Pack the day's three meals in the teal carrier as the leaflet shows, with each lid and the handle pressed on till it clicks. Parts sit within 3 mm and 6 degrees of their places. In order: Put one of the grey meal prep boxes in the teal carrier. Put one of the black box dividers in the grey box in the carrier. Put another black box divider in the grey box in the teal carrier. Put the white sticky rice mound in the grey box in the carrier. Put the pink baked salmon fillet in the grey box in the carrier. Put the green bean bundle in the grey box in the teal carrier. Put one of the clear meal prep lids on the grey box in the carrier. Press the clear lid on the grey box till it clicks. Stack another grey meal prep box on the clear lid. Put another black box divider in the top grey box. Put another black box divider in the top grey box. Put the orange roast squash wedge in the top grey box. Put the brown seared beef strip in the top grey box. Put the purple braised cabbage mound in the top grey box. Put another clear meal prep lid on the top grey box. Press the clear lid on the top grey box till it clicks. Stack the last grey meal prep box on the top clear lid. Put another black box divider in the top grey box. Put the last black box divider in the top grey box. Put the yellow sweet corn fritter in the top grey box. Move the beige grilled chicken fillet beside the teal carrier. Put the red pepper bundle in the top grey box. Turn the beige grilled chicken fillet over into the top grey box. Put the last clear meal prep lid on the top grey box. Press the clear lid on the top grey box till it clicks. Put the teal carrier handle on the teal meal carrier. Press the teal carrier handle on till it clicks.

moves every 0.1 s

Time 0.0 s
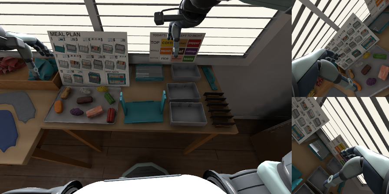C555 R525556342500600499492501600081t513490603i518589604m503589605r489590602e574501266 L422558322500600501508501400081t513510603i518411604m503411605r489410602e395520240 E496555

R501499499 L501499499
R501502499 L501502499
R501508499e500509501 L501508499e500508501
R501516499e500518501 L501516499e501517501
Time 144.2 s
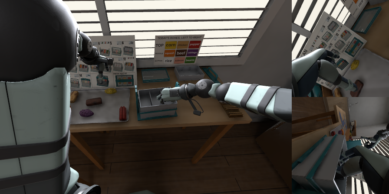C546 R523605345476585548403479488003t512530604i520545606m506547605r492536547e581534271 L453579359495600499499499400061t512510603i512411604m505463562r492466555e477505273 E521546

R500486499 L455523486499486503500e502506512
R500476498i500505500m500504500r500499503 L455523486500486504500
R500468498t501499500i500505500m500503500r500499504 L455523486500487504500
R503460497500501500500r500499505 L455524486500487504500
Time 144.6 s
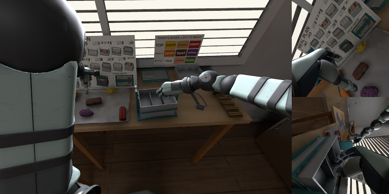C546 R523594345476584548403479488011t512527604i520550605m506551605r492535550e581530268 L433589354491600497519498402061t512510603i512411604m505463562r492466555e475507278 E521546

R507454496499505500500t501500501r500499505 L455524486500486503500
R514459494498509500500r500499504 L455523486500486503500
R522474491496514501500 L455523486499487503500
R527488490495518501500 L456523487499487504500
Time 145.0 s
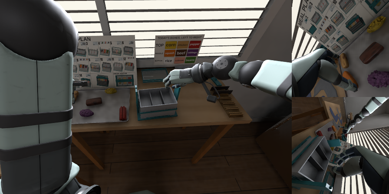C546 R530580343484587547402479505013t513527605i520552605m506552605r492534555e583521259 L414599348488599493538498408061t512510603i512411604m505463562r492466555e469509286 E521546

R529494490495519500500r500500501 L456523487500487504500
R528495489495518500500 L463522489500489503500
R528494489495518501500 L477520492500493502500
R529494490495518501500 L489514495500496501500
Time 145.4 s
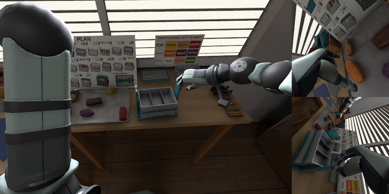C546 R543578339496590543408480533013t513527605i520552605m506552605r492534555e586514249 L401609344485599491550500414061t512510603i512411604m505463562r492466555e462514295 E521546

R529495490495518500500e505491481 L497506497
R529495489494519500500
R529494489495519501500 L501499499
R528494490495518501500
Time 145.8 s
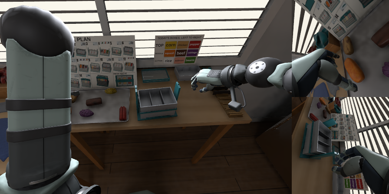C546 R555576335506593536421483559013t513527605i520552605m506552605r492534555e587511240 L400610344485598491551500414061t512510603i512411604m505463562r492466555e461515296 E521546

R528495490495518501500
R529495490495519502500
R529495490496519502500
R529494490496518502500
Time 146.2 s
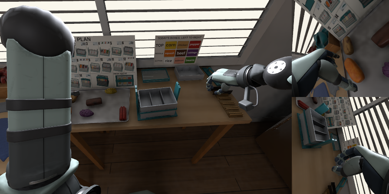C546 R568574332512596526441486579013t513527605i520552605m506552605r492534555e587508233 L400610344485598491551500414061t512510603i512411604m505463562r492466555e461515296 E521546

R529494490496518503500
R529495490496519503500
R529495490496519503500
R529495490497519504500
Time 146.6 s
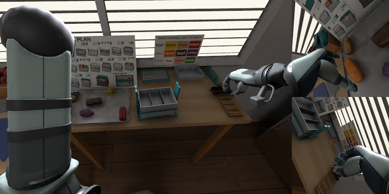C546 R581572328514598517465489593013t513527605i520552605m506552605r492534555e587506228 L400610344485598491551500414061t512510603i512411604m505463562r492466555e461515296 E521546

R530495490497518504500
R530495490497518504500
R530494490498519504500
R529494490498519505500
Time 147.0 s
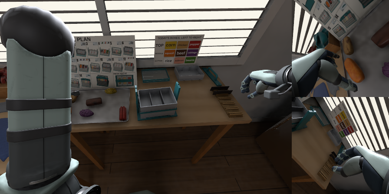C546 R593570324511599509493491599013t513527605i520552605m506552605r492534555e587506225 L400610344485598491551500414061t512510603i512411604m505463562r492466555e461515296 E521546

R529494490498518505500
R529495490498518505500
R529496489497518504500
R529495490497518504500
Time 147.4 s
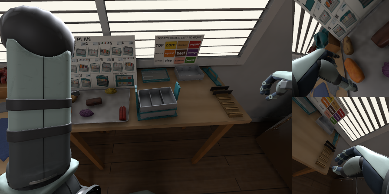C546 R606568320506600503520496598013t513527605i520552605m506552605r492534555e587505224 L400610344485598491551500414061t512510603i512411604m505463562r492466555e461515296 E521546

R529495490498518505500
R526496491498517504500
R521497492499513503500
R513497495499508502500
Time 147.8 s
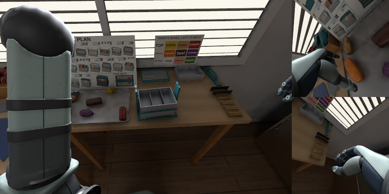C546 R616567317500600500541500591013t513527605i520552605m506552605r492534555e587506225 L400610344485598491551500414061t512510603i512411604m505463562r492466555e461515296 E521546

hold
R501499498500501500500
hold
hold
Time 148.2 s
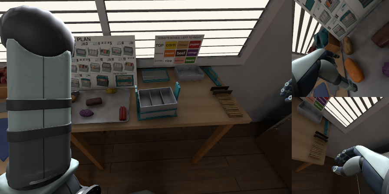C546 R617567317500600500543500590013t513527605i520552605m506552605r492534555e587506225 L400610344485598491551500414061t512510603i512411604m505463562r492466555e461515296 E521546

hold
hold
L499500500
hold
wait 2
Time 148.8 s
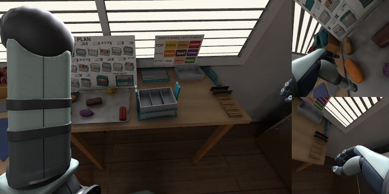C546 R617567317500600500543500590013t513527605i520552605m506552605r492534555e587506225 L400610344485598491551500414061t512510603i512411604m505463562r492466555e461515297 E521546

L501508498
L501516497
L501519498
L501516500t500494502i500502501
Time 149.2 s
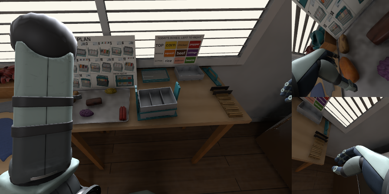C546 R617567317500600500543500590013t513527605i520552605m506552605r492534555e587506225 L400617344485598491551500414060t512510603i512411604m505463562r492466555e460518299 E521546

L500510499t500490501i500505501
L500504499t500491501
Li500504501
Lt500498501i500506502
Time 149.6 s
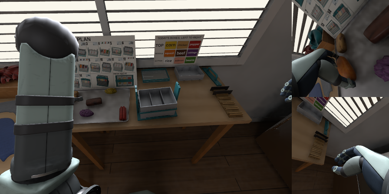C546 R617567317500600500543500590013t513527605i520552605m506552605r492534555e587506225 L400619344485598491551500414052t512503604i512414604m505463562r492466555e459520301 E521546

Lt500493502i500512503m500500498r500500498
Lt501487502i501516503m500500497
L500500498500499500500t501486502r500500497
Lm500500497
